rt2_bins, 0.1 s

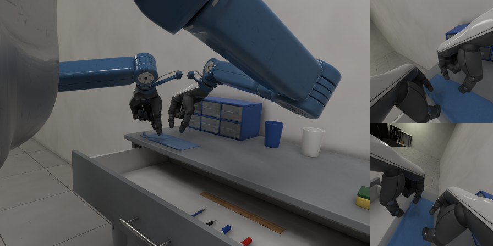R 781 -342 221, -9 20 -98, 81 59 5, 27, tips 21 33 176, 22 100 178, 9 62 105, -14 57 94, -30 56 84. L 737 -261 217, 12 -22 -97, -94 -34 -4, 28, tips 21 -32 176, 22 -101 178, 9 -62 105, -14 -57 94, -30 -55 85. Camera -266 -347 449, 98 -2 -20, -1 -100 5

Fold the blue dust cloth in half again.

0 130 129 126 128 129 141 204 128 128 128 128 128 128 128 128 128 128 128 128 128 128 128 127 125 126 128 130 141 204 128 128 128 128 128 128 128 128 128 128 128 128 128 128 128
